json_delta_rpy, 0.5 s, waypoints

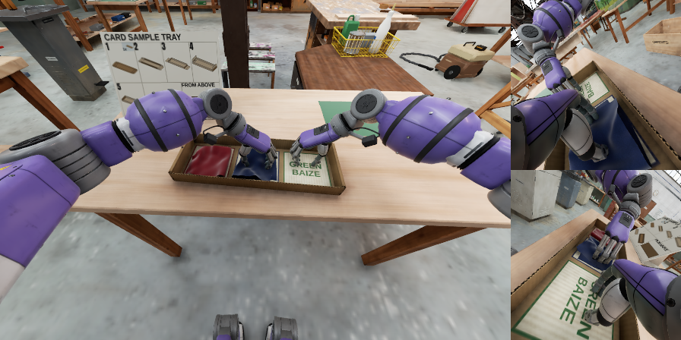R 539 -146 858, -3 0 -100, 14 99 0, 34, tips 15 22 125, 21 72 126, 4 71 125, -13 72 121. L 522 13 860, 2 0 -100, 4 100 0, 50, tips 15 -15 124, 21 -80 125, 4 -79 125, -13 -79 122. Base. Camera 170 3 1275, 62 3 -78, 4 -100 0

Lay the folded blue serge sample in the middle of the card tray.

{"right": {"position": {"x": -0.1, "y": -0.4, "z": -5.5}, "rotation": {"roll": 0.1, "pitch": 0.2, "yaw": 0.0}, "grip": 0.34, "thumb": {"thumb_x": 0.0, "thumb_y": 0.9, "thumb_z": -1.0}, "index": {"index_x": 0.1, "index_y": -1.1, "index_z": -0.1}, "middle": {"middle_x": 1.0, "middle_y": -0.1, "middle_z": 0.0}}, "left": {"position": {"x": 3.1, "y": 0.3, "z": -2.7}, "rotation": {"roll": 0.4, "pitch": -0.1, "yaw": 6.3}, "thumb": {"thumb_x": 0.6, "thumb_y": -0.8, "thumb_z": 0.1}, "index": {"index_x": 0.0, "index_y": -0.7, "index_z": 0.8}, "middle": {"middle_x": -0.1, "middle_y": -0.9, "middle_z": 0.9}, "ring": {"ring_x": 0.0, "ring_y": 0.4, "ring_z": 0.0}}, "base": {"forward": 0.0, "left": -0.1, "turn_left": 0.0}}
